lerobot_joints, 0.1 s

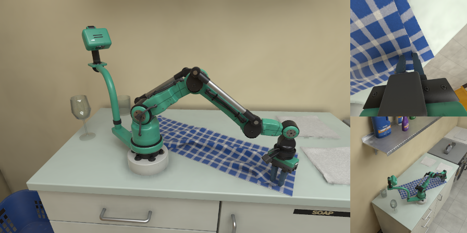R joints 55 57 127 0 90 -51, 243 -352 15, 0 -1 -100, -7 -100 1, 16. Camera -315 -536 484, 57 69 -44, 77 -64 -2
{"j1.pos": 55.2, "j2.pos": 56.6, "j3.pos": 126.9, "j4.pos": -0.5, "j5.pos": 89.6, "j6.pos": -51.0, "grip.pos": 21}

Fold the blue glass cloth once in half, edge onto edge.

{"j1.pos": 54.6, "j2.pos": 55.9, "j3.pos": 128.1, "j4.pos": -0.7, "j5.pos": 89.2, "j6.pos": -50.4, "grip.pos": 11}
